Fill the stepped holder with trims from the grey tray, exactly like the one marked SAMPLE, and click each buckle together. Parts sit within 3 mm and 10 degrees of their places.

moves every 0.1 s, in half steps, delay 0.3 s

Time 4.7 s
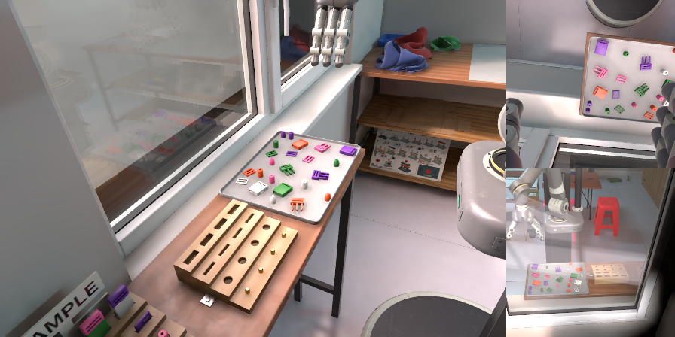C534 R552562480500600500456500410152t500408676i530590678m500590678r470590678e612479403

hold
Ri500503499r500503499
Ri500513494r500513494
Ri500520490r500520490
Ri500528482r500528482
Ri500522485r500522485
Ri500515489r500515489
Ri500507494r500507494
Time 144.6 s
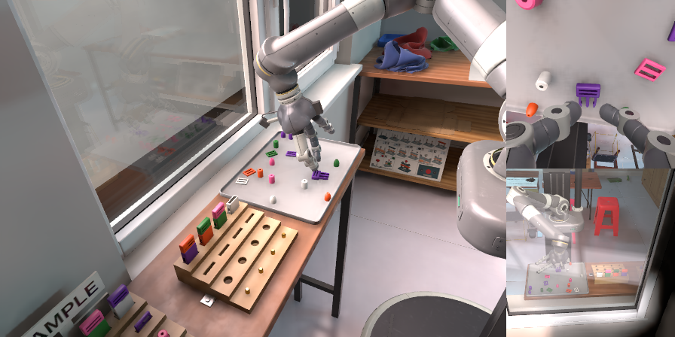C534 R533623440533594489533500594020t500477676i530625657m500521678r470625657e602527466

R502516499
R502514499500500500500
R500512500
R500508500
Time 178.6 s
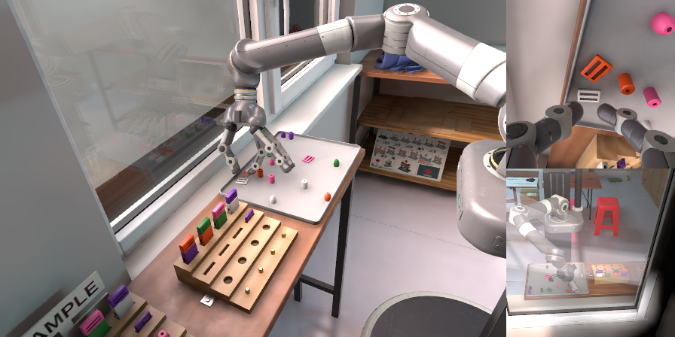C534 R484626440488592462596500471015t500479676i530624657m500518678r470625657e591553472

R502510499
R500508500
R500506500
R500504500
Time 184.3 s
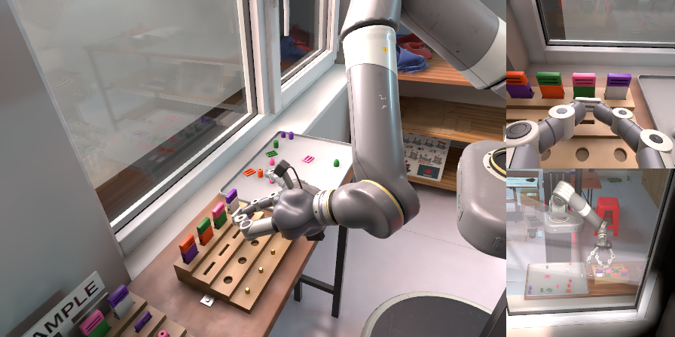C534 R489617379421541546551501586007t500483676i530615665m500513678r470614665e553515413

hold
hold
hold
R501502502
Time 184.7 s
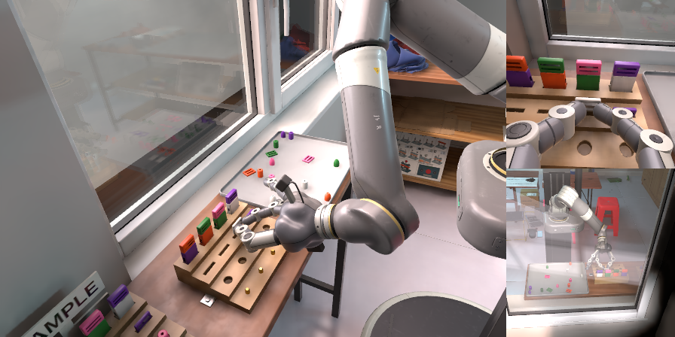C534 R489621379420540545550500587007t500483676i530615665m500513678r470614665e550518412

R498504501
R496506501
R498506501
R500504500
R500502500
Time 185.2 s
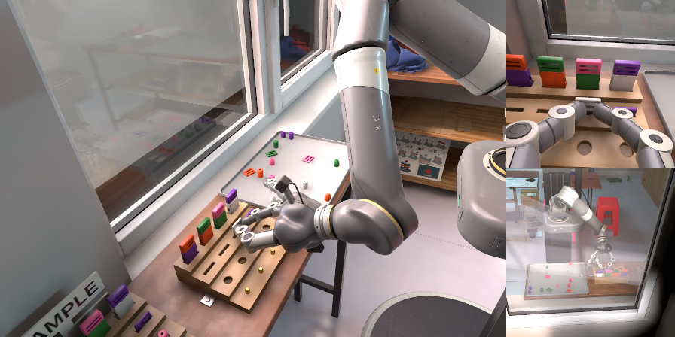C534 R488622379421540545550500587007t500483676i530615665m500513678r470614665e550519412

R500502500
hold
hold
hold
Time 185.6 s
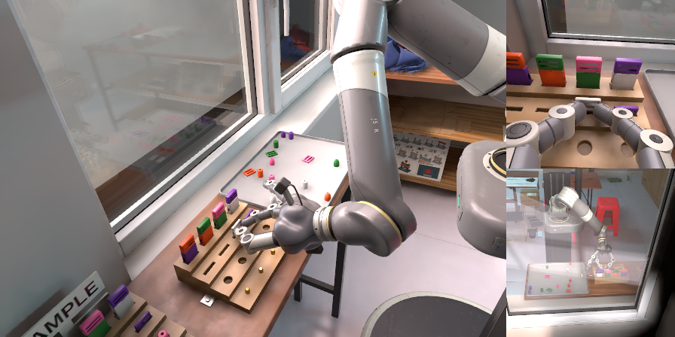C534 R488622379421540545550500587007t500483676i530615665m500513678r470614665e549519412

R499500498
hold
R500502497
hold
R500502500
R500504500
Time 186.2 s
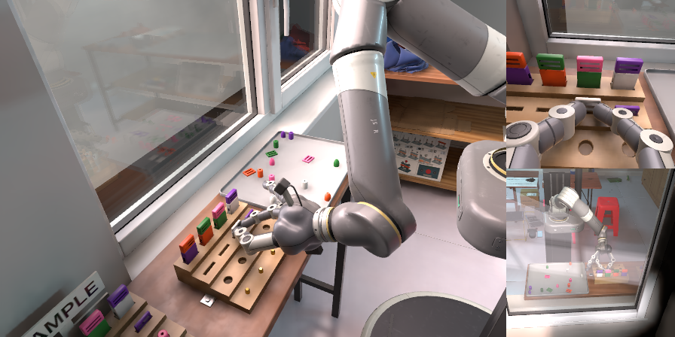C534 R488623379421540545550500587007t500483676i530615665m500513678r470614665e549519411

R500504500
R500504500
hold
R500502500
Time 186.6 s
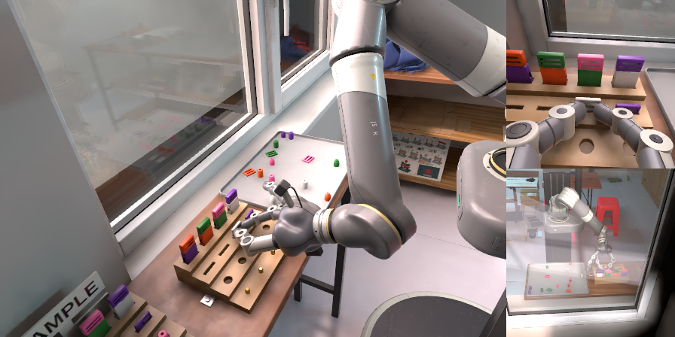C534 R488623379421540545550500587007t500483676i530615665m500513678r470614665e549520411

hold
hold
hold
hold
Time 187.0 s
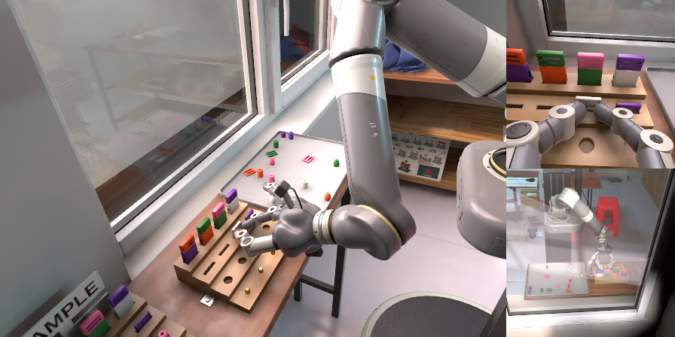C534 R488624379421540545550500587008t500483676i530615665m500514678r470614665e548520411

R501502502
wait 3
Ri500501499m500497499r500501499
Rt500499499i500505497m500501499r500505497
Rt500497500i500509493m500504500r500508494
Rt500496500i500509493m500505500r500508494
Rm500505500r500506495
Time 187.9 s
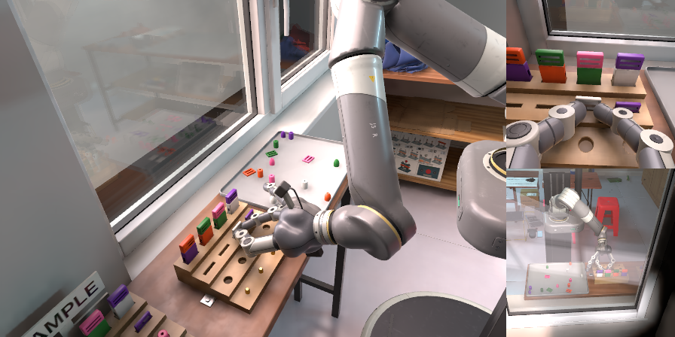C534 R488624379421540545550500587008t500483676i530615665m500514678r470614665e548520411

hold
hold
hold
hold
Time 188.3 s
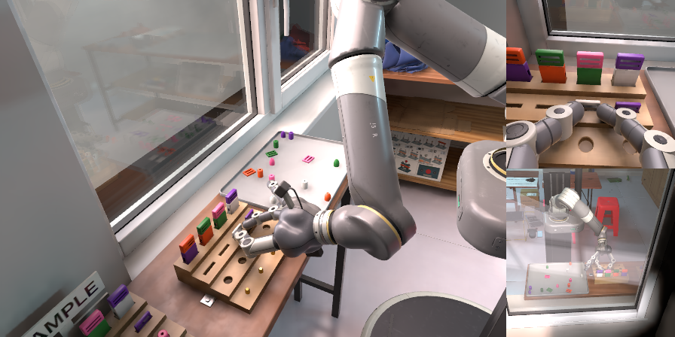C534 R488624379421540545550500587016t500479676i530624658m500518678r470624658e548520411

R502498499
R504492499
R508486497
R507482495e508488501
R505476497e512484503
R503480498e513484501
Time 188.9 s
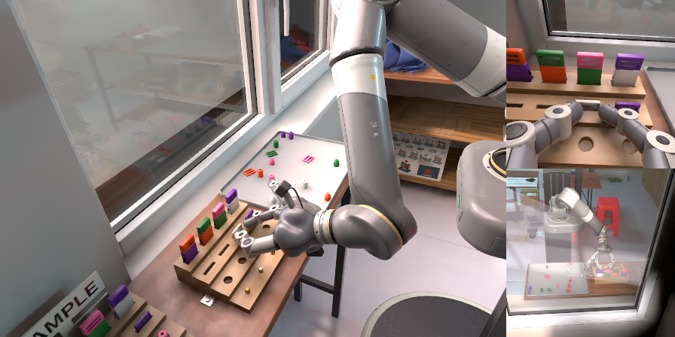C534 R489623379420540545550500587017t500479676i530624657m500519678r470625657e549519411

R503490498e504494499
hold
hold
hold
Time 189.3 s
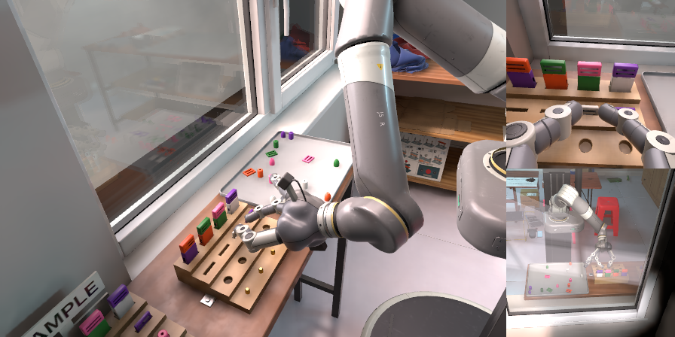C534 R490619378421540545550500587017t500479676i530624657m500519678r470625657e551516411

R500482503502498499500
R501468504503496498500
R505472514508490494500
R507484520513482488500
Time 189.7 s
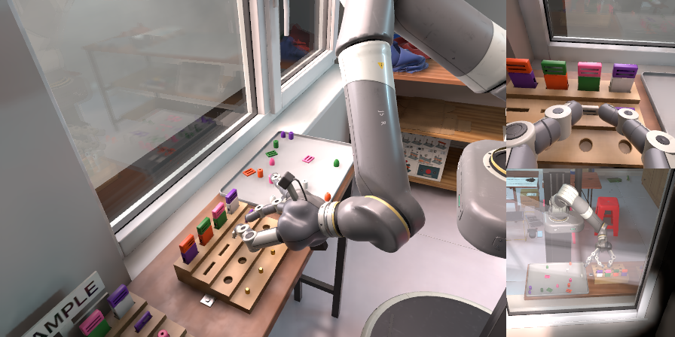C534 R490618378421540545550500587017t500479676i530624657m500519678r470625657e553515412

R506490525517478486500e542482549
R507488527518478487500e548482549
R507488527517478486500e551478544
R507488527517476486500e557474538
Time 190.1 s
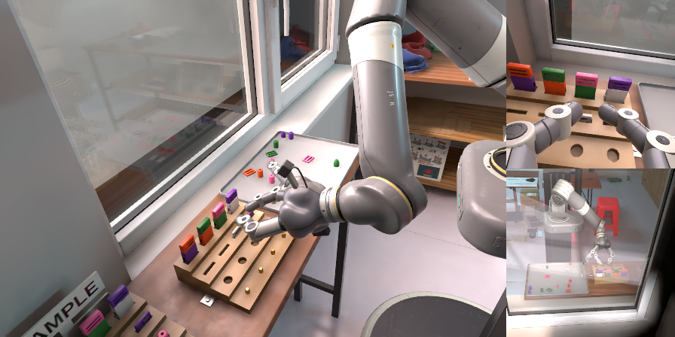C534 R491613381419542541540490591017t500479676i530624657m500519678r470625657e561509419

R509488526517476486500e561472533
R509488526517478486500e564472528
R507488527517478486500e565472522
R507490527518476484500e566470517
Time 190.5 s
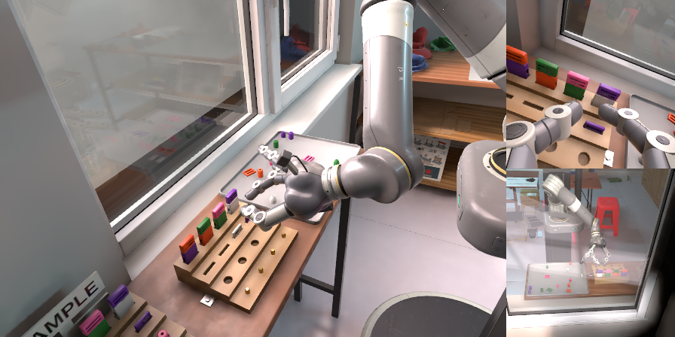C534 R492611387417546532522474594017t500479676i530624657m500519678r470625657e573504427

R505490528518478484500e566470509
R505490528517478486500e565470505
R507490527516476484500e565470498
R507490527517478486500e562470490
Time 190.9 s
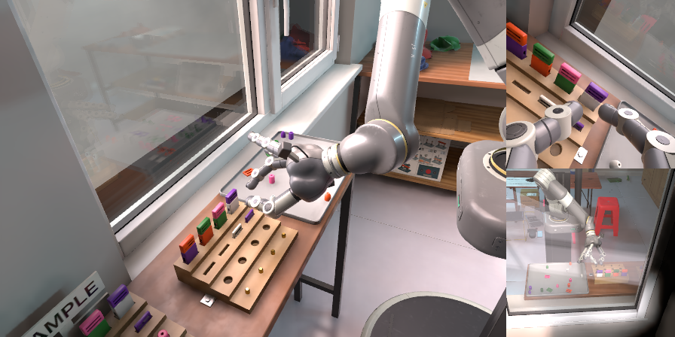C534 R494608392418552525502459591017t500479676i530624657m500519678r470625657e587497430

R507490527517478486500e558472481
R507490524518478484500e555470473
R507488524518478484500e547468466
R506488525517476486500e542468455
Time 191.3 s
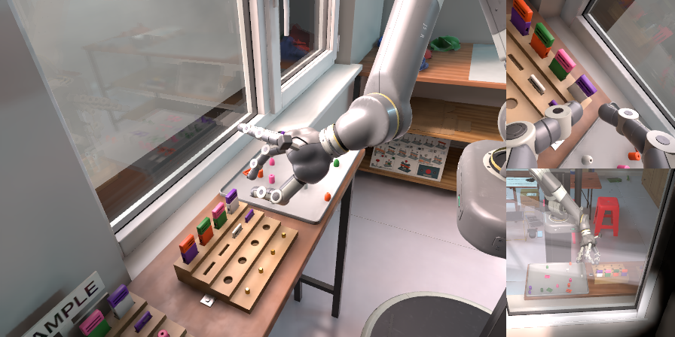C534 R496606398421558518481448583017t500479676i530624657m500519678r470625657e601491428

R504488526517476486500e537470449
R506488525517478486500e530472442
R506490525517478486500e522474438
R504492526518478484500e512480437
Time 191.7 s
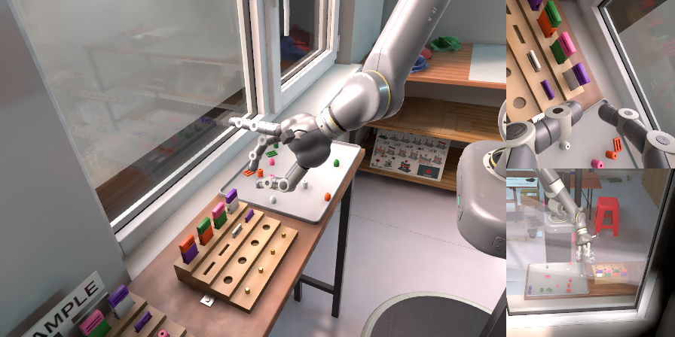C534 R497604404425565513460441570017t500479676i530624657m500519678r470625657e610484419

R500498527517478483500e499486444
R497502527517480486500
R495504521513484488500
R497504517509488491500
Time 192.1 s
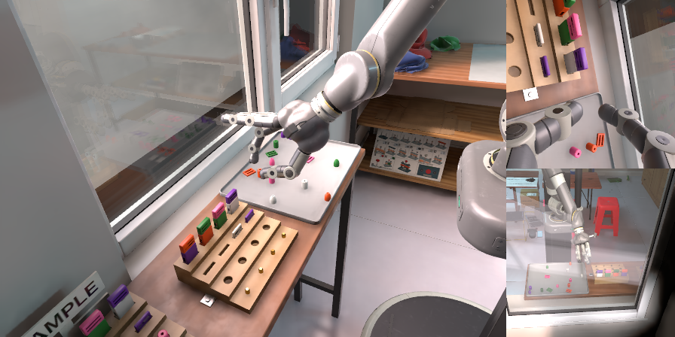C534 R499602410432572510442438553017t500479676i530624657m500519678r470625657e613480406

R497504512508490494500
R500506514510492493500
R498504511508492494500
R497504510508492494500
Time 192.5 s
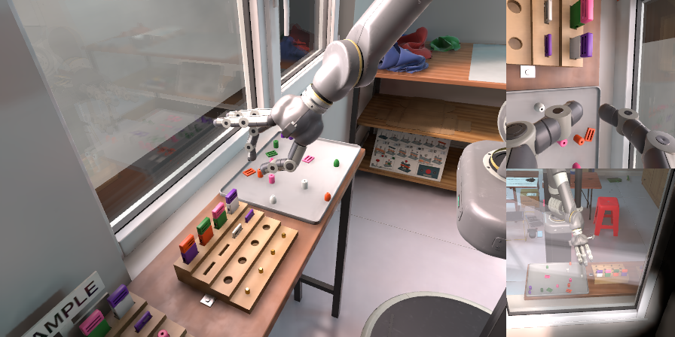C534 R498603414437577509432439540017t500479676i530624657m500519678r470625657e609479400

R499504513505492494500
R497504510507492495500
R498504511508492494500
R497504512507492493500
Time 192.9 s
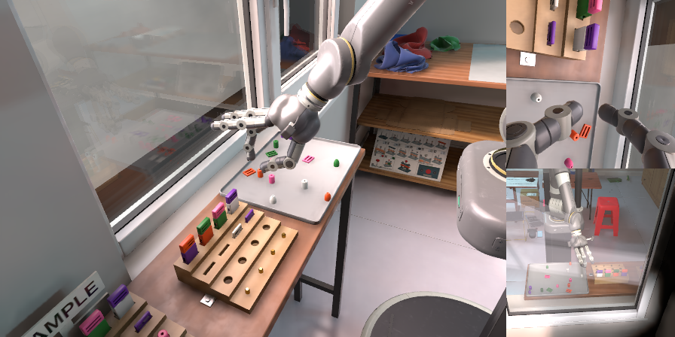C534 R497604416439579509426440531017t500479676i530624657m500519678r470625657e606479396

R493506517510486490500
R493510527516480488500
R492512530518478487500
R492514530518478484500
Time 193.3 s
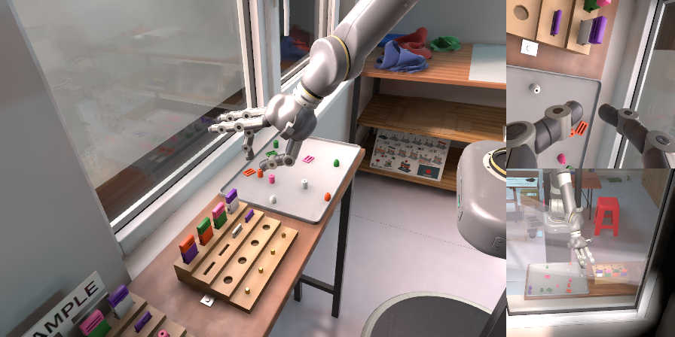C534 R496605419443582509421442523017t500479676i530624657m500519678r470625657e602479393

R492514530518478484500
R492512530518480484500
R493510532518480484500
R491510529520478486500
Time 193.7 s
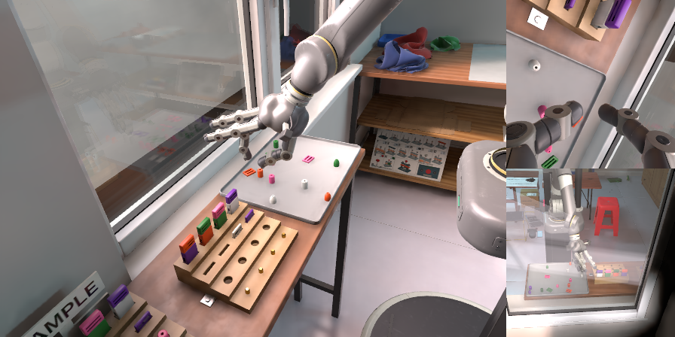C534 R495608426450586511413450501017t500479676i530624657m500519678r470625657e596481394

R491510529518478487500
R493510527517478486500
R492508530518478484500
R491510529520478486500
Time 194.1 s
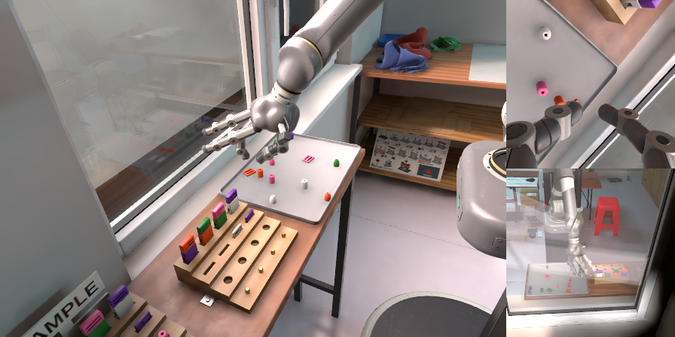C534 R493611432458590515410462479017t500479676i530624657m500519678r470625657e590483394

R488510528520478486500
R490512527518478484500
R491512529517478486500
R493514527518480487500
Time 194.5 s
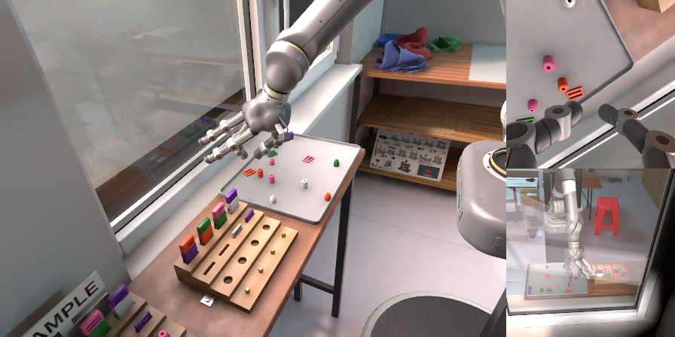C534 R491613439466591521412476459017t500479676i530624657m500519678r470625657e583486394

R495526521515484490500
R495540511510490493500
R498542504
R500532503
